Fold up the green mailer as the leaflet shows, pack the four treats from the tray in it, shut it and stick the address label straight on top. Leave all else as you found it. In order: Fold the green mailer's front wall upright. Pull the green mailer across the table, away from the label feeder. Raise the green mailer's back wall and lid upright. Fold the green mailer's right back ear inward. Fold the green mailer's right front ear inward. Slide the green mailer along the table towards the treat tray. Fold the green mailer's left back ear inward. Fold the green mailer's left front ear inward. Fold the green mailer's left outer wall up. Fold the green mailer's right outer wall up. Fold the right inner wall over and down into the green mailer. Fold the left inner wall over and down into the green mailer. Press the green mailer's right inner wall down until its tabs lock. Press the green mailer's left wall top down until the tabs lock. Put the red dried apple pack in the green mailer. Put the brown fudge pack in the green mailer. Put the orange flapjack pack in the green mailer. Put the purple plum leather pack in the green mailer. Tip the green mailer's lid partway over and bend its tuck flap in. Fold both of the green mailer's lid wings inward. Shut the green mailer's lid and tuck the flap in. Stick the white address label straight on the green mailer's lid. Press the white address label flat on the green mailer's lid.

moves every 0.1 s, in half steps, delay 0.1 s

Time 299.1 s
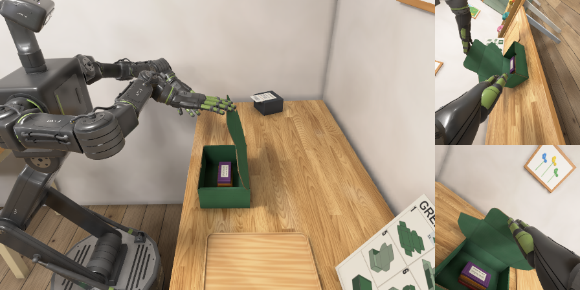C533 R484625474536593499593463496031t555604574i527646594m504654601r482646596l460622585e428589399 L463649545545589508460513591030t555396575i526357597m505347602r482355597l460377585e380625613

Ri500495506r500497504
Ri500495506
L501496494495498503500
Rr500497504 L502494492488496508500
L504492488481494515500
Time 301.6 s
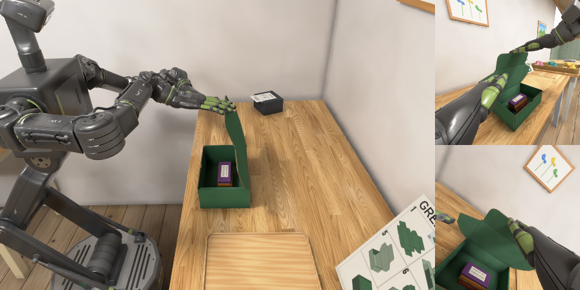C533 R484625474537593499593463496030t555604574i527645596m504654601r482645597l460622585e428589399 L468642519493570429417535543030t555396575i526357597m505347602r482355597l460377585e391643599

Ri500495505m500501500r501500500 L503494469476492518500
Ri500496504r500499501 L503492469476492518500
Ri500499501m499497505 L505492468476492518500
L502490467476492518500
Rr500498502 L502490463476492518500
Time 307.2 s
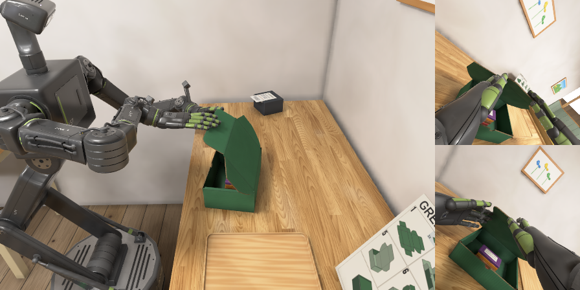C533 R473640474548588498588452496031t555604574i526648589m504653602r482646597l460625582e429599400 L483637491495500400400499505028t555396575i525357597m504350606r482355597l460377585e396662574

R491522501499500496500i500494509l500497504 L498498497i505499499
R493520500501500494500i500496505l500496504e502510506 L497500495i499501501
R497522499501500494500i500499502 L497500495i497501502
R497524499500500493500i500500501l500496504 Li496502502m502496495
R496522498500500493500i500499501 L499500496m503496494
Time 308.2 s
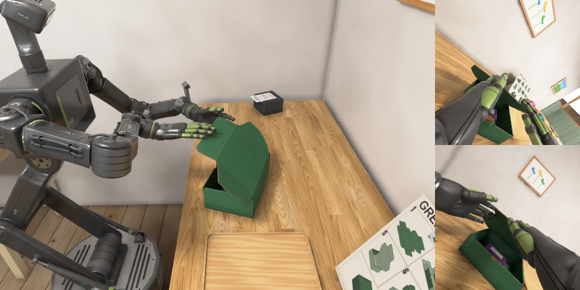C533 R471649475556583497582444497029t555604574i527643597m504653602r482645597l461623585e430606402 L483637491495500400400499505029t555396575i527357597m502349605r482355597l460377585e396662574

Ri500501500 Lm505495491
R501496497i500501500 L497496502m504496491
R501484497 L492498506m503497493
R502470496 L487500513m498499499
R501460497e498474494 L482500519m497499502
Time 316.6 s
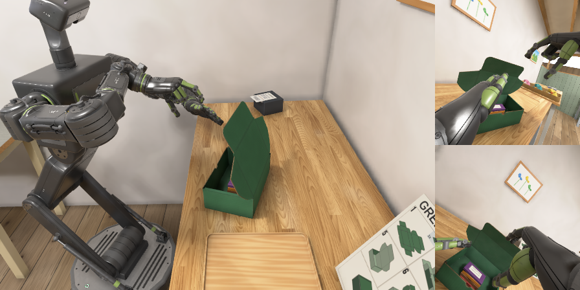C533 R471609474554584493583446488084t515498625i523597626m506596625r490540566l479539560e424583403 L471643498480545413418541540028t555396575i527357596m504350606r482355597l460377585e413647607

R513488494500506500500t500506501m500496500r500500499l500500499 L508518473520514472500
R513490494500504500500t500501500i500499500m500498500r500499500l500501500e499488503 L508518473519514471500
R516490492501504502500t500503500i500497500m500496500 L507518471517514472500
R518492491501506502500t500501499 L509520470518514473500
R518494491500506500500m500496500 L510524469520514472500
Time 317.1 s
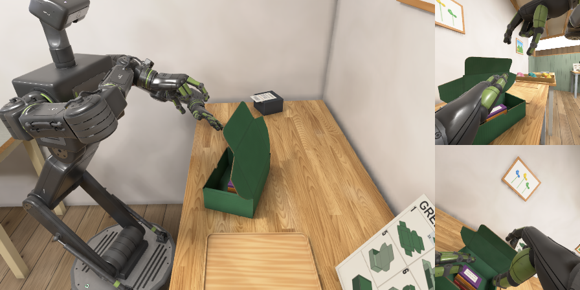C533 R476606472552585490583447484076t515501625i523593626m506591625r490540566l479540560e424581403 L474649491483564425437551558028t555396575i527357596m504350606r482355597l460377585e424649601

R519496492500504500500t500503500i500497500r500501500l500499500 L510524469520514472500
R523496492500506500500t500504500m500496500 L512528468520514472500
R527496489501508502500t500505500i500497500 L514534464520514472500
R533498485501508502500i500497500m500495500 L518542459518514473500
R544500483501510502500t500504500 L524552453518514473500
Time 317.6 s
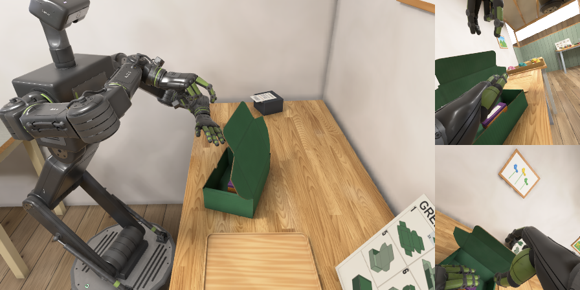C533 R483606469550586488583448479067t515506624i523590626m506586625r490540566l478539560e425581405 L479659483492580440459552575028t555396575i527357596m504350606r482355597l460377585e434651592

R552500480501510502500t500504500i500491500m500495500 L529564449518514473500
R558500478501510502500t500504500i500497500e504500509 L533572444518514473500
R557502477498508501500t500504500i500497500m500496500 L531570446517512474500
R544500483500506500500t500504500i500497500 L523552456513508479500
R527498489500504500500 L514530474507506486500
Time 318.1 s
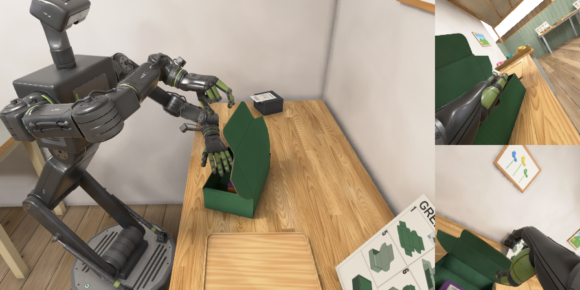C533 R498607464547587483582450472055t515512624i523584626m506580625r490540566l478539560e426582407 L488677469504589455481545587028t555396575i527357596m504350606r482355597l460377585e442657576

R509498496t500502500 L504514488
R499498498t500505499i500499499m500497499r500500499
Rt500501500i501499500m501500500r500499500
Rm500501500
hold
Ri500499500
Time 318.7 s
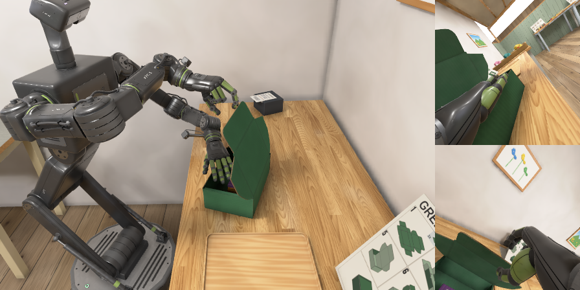C533 R500607463547587483582450471049t515515624i524580626m506579625r490540566l478539560e427583408 L489680467507590456485544588028t555396575i527357596m504350606r482355597l460377585e443657572

R498498497r500501500 L500498500
hold
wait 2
R501504497t500502500i500498500m500499500 L496500498
R505512497t500508499i499496499m500496499r500500499l500501499 L496502498502500499500
R508520494t500505500m500498500 L494506499
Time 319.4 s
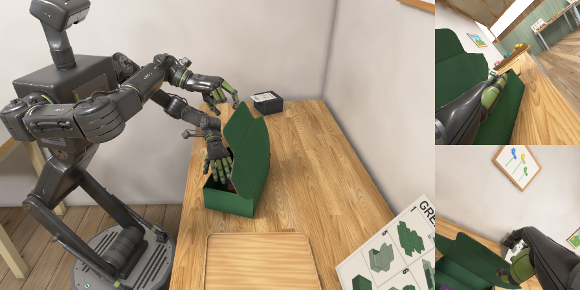C533 R500607463547587483582450471049t515515624i524579626m506579625r490540566l479539560e427583407 L489680467507590456485544588028t555396575i527357596m504350606r482355597l460377585e443657572

R513524494502500499500t501514498i499492499m500493499r500500497l501501498 L494506499
R513528494t500503500i500498500m500499500r500500501l501500501 L494508499
R513526494t501512498i500494500m500493499r500500498l501500499 L496506498
R509520496t499498500i501501500m500500501r500500502l500499501 L494504499
R505512497t499495501i501501501m500499501r500500501e502502503 L496502501
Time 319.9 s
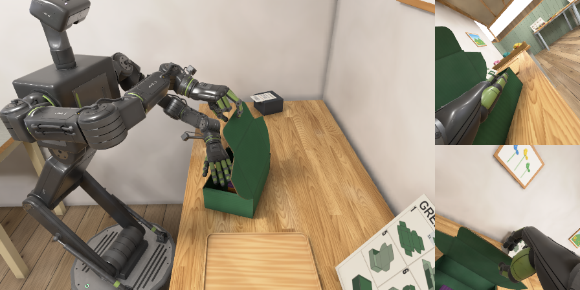C533 R504614462547587483581450470032t516526623i523572625m506574625r490540565l479539559e427588407 L489683467508590457485544589028t555396575i527357596m504350606r482355597l460377585e443658572

R501506497499502498500 L497500499
hold
hold
hold
L497504499
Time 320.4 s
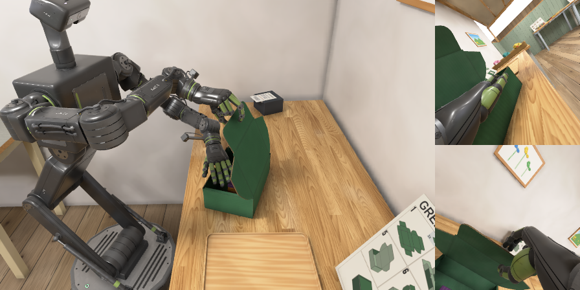C533 R505616461547586482581450470036t515522624i524573626m506573625r490540566l479539559e428588408 L489683467508590457485544589028t555396575i527357596m504350606r482355597l460377585e442658572

L497508499
L497506499
hold
hold
Rt500511500i500488500m500488500 L497504499
Rt501509499i499494499m500496499r500500499 L497508499
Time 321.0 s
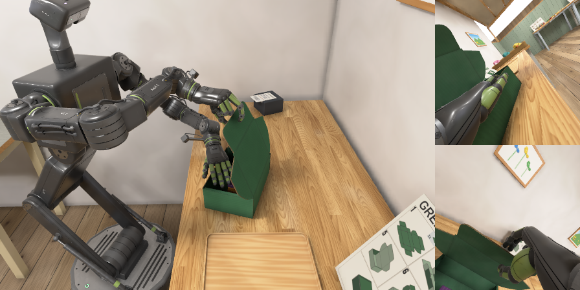C533 R505616461547586482581450470036t515522624i524573626m506573626r490540566l479539559e428588408 L489684467508590457485544589028t555396575i527357596m504350606r482355597l460377585e442658572

Rt500504500i499494500m500496500r499500500 L497508499i500500501
Rt500504500i500495500m500495500r500500501 L497508499501498502500
Rt500502500i500495500m500496500r500500501 Li500501502
Rt500503500m500495499
Rt501507498i499494498m500496498r500500499
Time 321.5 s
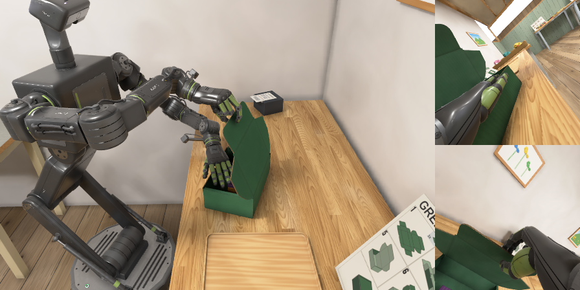C533 R505616461547586482581450470016t515531624i524561626m506563625r490540566l479539559e428588408 L489684467508590457484544588029t555396575i527355595m504350606r482355597l460377585e442659572

Rt500503500i500495500m500496500
Rt500503500
Rt499501501i501497501m500497501
Rt499503501i500495500m500496501
Rt500503500i500494499m500495500
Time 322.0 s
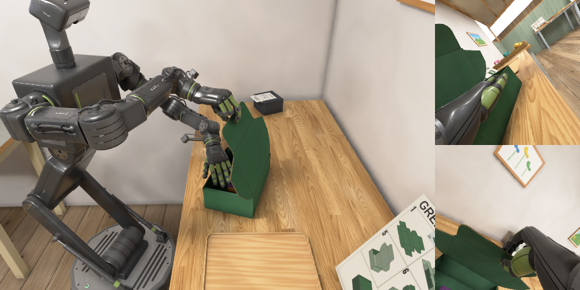C533 R505616461547586482581450470006t515535624i524556626m506558625r490540566l479539559e428588408 L489684467508590456484544588029t555396575i527355595m504350606r482355597l460377585e442659572

Rt500505500m500495500
Ri500498499 Li500502503
Rt502515495i498493498m500494497r500500499l500501499
Rt503527487i496487494m499489493r500500497l501500498 Li499504504
Rt505534481i495482491m499485490l501500497 L497510502i499505505
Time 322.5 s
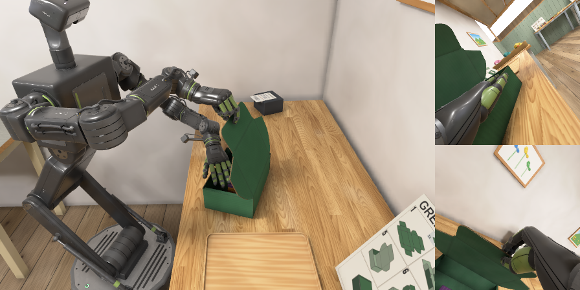C533 R505616461547586482581450470000t515539625i524552626m506553625r490540565l479539559e428588408 L489684467508590456484544588029t555396575i527354595m504350606r482355597l460377585e442659572

Rt504532483r500500497l501501497
Rt505532483i496481491m499485491r500500497l501500497 Li500502502
Rr500500497l500500498
Rr500500497l500500498
hold
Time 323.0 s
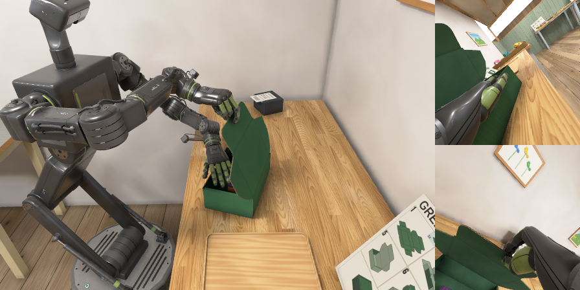C533 R505616461547586482581449470000t515540624i522552625m507552624r490540560l479539555e428588408 L489684467508590457484544588027t555396575i526358598m504350606r482355597l460377585e442659572

R496498501499500496500r500501497l500501498
R494498502498500489500
R491500501493500483500
R491502501491500480500t504532483r500501499l500501499
R491504501492500477500 Li501501501
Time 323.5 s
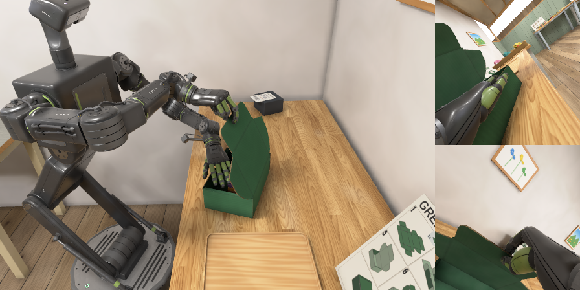C533 R505616462555581480576441472000t515540624i522552625m507552624r490541557l479540552e428589407 L489684467508590457484544588027t555396575i526358598m504350606r482355597l460377585e442659572

R491504501492500477500 L497510499i501500501
R491506501492500477500r499501499l500501499
R491506501492500477500e503506505 Li500500501
R491506501493500478500 Li500500501
R493506500491500480500
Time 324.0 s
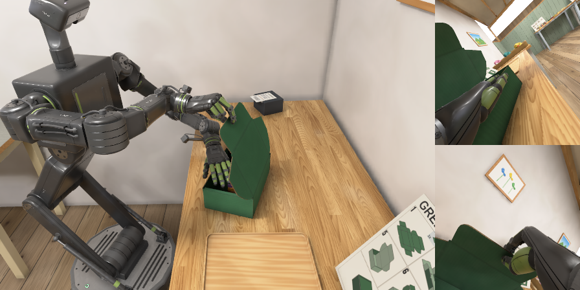C533 R503617462571566475561425477000t515541623i522552626m507553625r490542556l478542551e428592408 L489684467508590456484544588029t555396575i527355595m504350606r482355597l460377585e442659571

R496508501490500478500 Li500502503
R496510501492500477500 Li500503504
R496510501492500477500
R497512499491500480500 L497512502i500503503
R499510498493500483500t504530485i497480491m497483490r500501499
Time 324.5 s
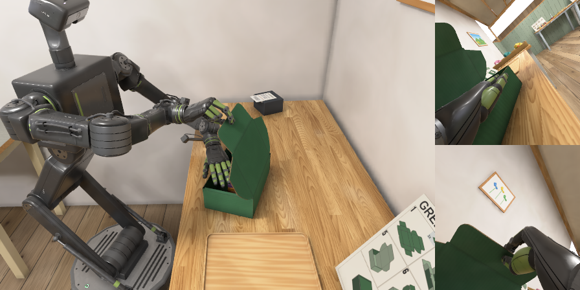C533 R502619462583548470545412483000t514541623i522553626m507553625r490542556l478542551e430596410 L489684467508589456484545588029t555396575i527355595m504350606r482355597l460377585e442659571

R499508498496500486500e504504509 Li500504504
Li500504503
Li501502501
L497514502504502499500i501501500
R502502499 L497514502i501501499
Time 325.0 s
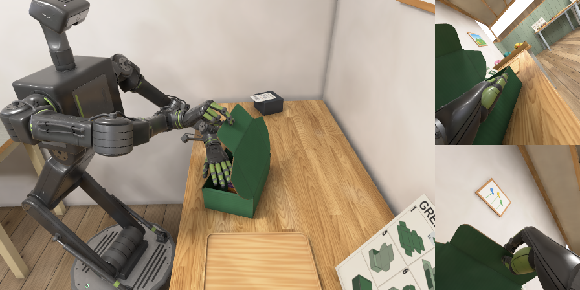C533 R502619462586540469538409485000t515541623i523553626m507553625r490543556l478542551e430597412 L489684467508589456484545588027t555396575i526358599m504350606r482355597l460377585e442660572

Li501500499
R503502498 Li501499497
R511502495497500495500 Li501499496
R519504492494500492500e500520500 Li501498495
R530506487495502489500e499532498 Li501498495e496502501
R538508484496500491500 Li501500497m500501500
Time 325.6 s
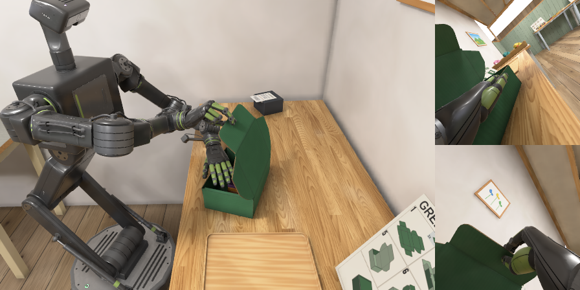C533 R504619462587537469535407487000t515541623i523553626m507553625r490543556l478542551e430598412 L489685467508590457484544588028t555396575i527357596m504350606r482355597l460377585e443660572

R542508484497500492500 Li500501501m500497496
R542516484497500495500 Li499502504
R542516484498500497500
R544518483 Li499501503
R542522484498500501500
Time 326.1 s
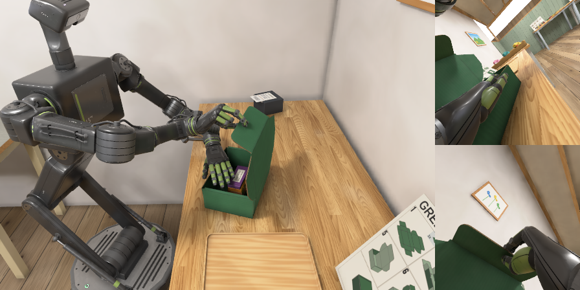C533 R514620458590529468527404489000t515542623i523553626m507553625r490543556l478542551e431603412 L489685467508590457485543589028t555396575i527356595m504350607r482355597l460377585e442659571

R540522485497500499500e504510514
R539522486 Le498504501
R537520487500500500500
R529520490
R519512492500500500500e502504511
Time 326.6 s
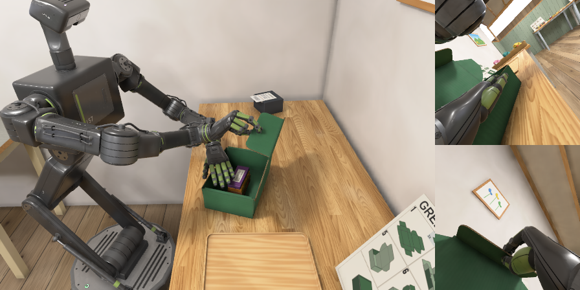C533 R524624454590527467525404490000t514541624i523552626m507553625r490543556l478542551e432607415 L489685467508590457485544589028t555396575i526356596m504350606r482355597l460377585e442660572

R509510496 Li501501502
hold
R500506500
Li500500501
R498504501
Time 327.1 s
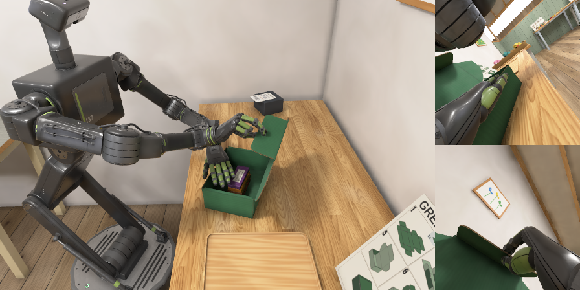C533 R527625453591526467524403490000t514540624i523552626m507552625r490543556l478542551e432607417 L489684467508590457484544588029t555396575i527355595m504350606r482355597l460377585e442659571

R492500503
R484498506502500503500 Li501503503
R475492510 Li501503504
R467490512501500504500
R464490515501500504500 Li501502502
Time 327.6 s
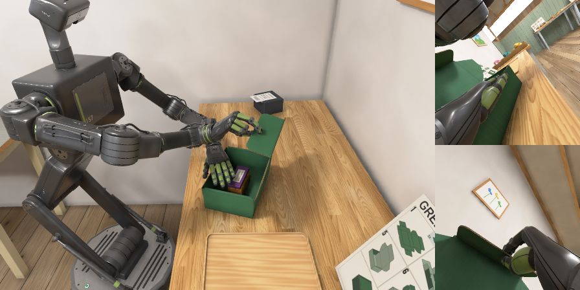C533 R523624455590527467525404490000t514540624i523552626m507552625r490543556l478542551e432607415 L489684467508590457484544588028t555396575i527356597m504350606r482355597l460377585e442659571

R463492513501500504500e497488492
R463494513 Li500501501
R465494512502500503500 Li500502501
R471496510502500503500
R478496507
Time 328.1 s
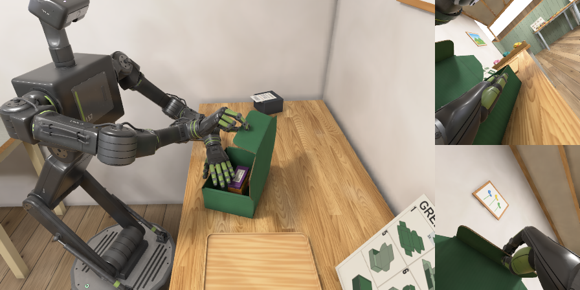C533 R513622458590530468528405489000t514540624i523552626m507552625r490543556l478542551e431604413 L489685467508590457484544589028t555396575i527357597m504350606r482355597l460377585e442658571

hold
R496498501
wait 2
Rt502516494i498491496m499492496
Rt499500500i500499500m500499500
Rt500498500i500502500m500502500 Li500500501
Rt500496500i500505501m500504500
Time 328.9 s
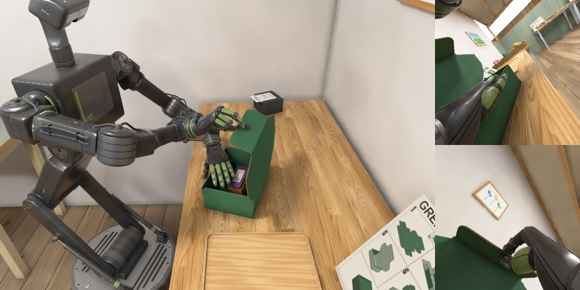C533 R512622459590530467528405489000t514539624i523552626m507552625r490543556l478542551e430604412 L489685467508590457485544589027t555396575i527358597m504350606r482355597l460377585e442658571

Rt500493499i500511500m500508499r500499502l500499501
Rt501493500i500510499m499509500r500498506l501497503
Rt501497500i501505499m499505500r500499504l500499504
Rr500497504l500499503
R493496500t500490500i501510500m500511500r500499505l501499506 Li499501502
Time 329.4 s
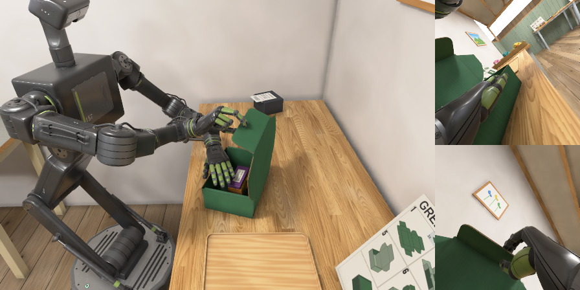C533 R512622459590530468528405489016t515531624i523563626m506562625r490541560l478540553e430604412 L489685467508590457485544589028t555396575i527357597m504350606r482355597l460377585e442658571

R486494504t500488500i500512500m500512500e497506495
R476490507i500510500m500510500e494514492
R465486512t500488500i500511500m500511500r500500502e492522488 Li500503504
R458484513r500500501e492526488 Li501503503
R458484513t500492500i500507500m500507500e492528491 Li501505505
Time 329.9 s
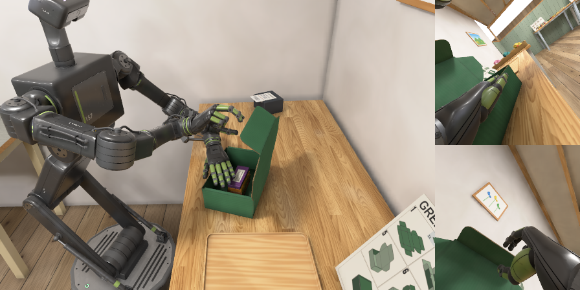C533 R507620461590531468529405489041t515519624i524575626m506575625r490540565l479539559e429607411 L489684467508590457484544588029t555396575i526355596m504350606r482355597l460377585e442657571

R466486511i500504500m500504500e493526493 Li501504503
R476490507 Li501501500
R483494504e496514498
Rt500499500 Li501499499
hold
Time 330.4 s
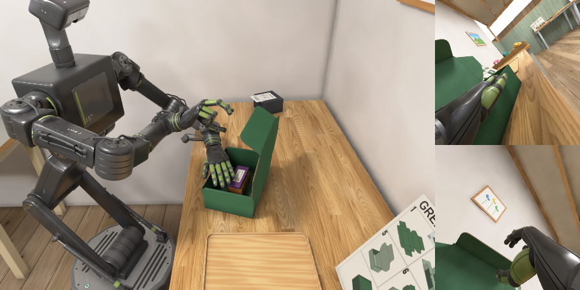C533 R499617463590530468528405489056t515511624i524583626m506583625r490540566l479539559e428612409 L489685467508590457484544589027t555396575i527358598m504350606r482355597l460377585e442658571

hold
Li500500501
R496498491504498502500 L496496501
R490496478509496506500e481520472 L496474501
R486496461513496508500 L498454504500498500500
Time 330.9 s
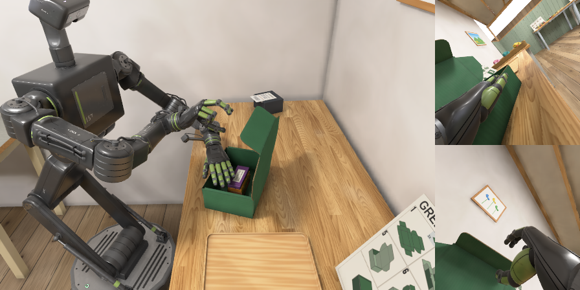C533 R499617462589532469530405487057t515511624i524583626m506583625r490540566l479539559e427613408 L489684467507590458484543589028t555396575i527357597m504350606r482355597l460377585e442658571

R480496448517494510500 L500440507498496504500
R479494447519492511500 L505444521497496507500i500499499
R480498448519492511500 L512458540497492509500
R482498452519494511500 L518468560496490512500
R483500456519494511500 L524474578496488515500
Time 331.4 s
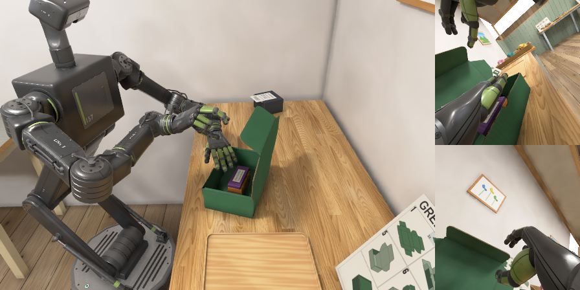C533 R495618450587545480540412475057t515511624i524583626m506583625r490540566l479539559e418616394 L491672474505590456477544587028t555396575i527356597m504350606r482355597l460377585e444654576

R481500457517494510500e455490455 L530476591496488515500
R483502456517492510500 L535480599497490514500
R484502455517492510500 L540482603497490514500
R484506458519494511500 L542484602497488514500
R485502460519494511500 L545478595497488514500
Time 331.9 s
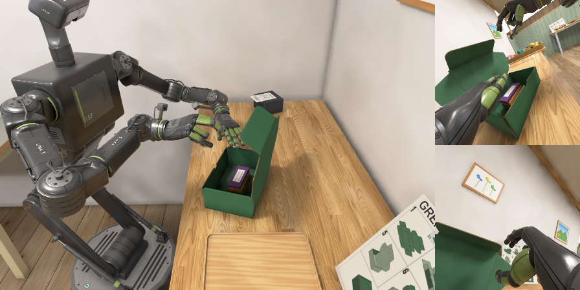C533 R491619439582556494551422464057t515511624i524583626m506583625r490540566l479539559e405614382 L499666499497588453463543582028t555396575i527356597m504350606r482355597l460377585e440646591

R489502459517494510500e453484466 L543476582497490514500
R494502458517494510500 L540476563496488515500
R495502457519492511500 L538474539497486517500
R499504455521492513500 L538470525496484519500
R503502455524490515500 L538464513496482522500
